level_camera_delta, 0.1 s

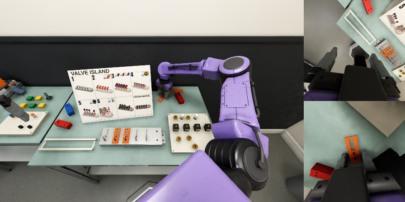R 78 583 570, 0 100 0, -79 0 61, 44. L -447 310 177, 0 100 0, 83 0 56, 94. Base. Head -34 49. Camera 605, 0 75 66, 100 0 0

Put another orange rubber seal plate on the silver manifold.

R500504498500500500497 L500500500 B500500500 E501500
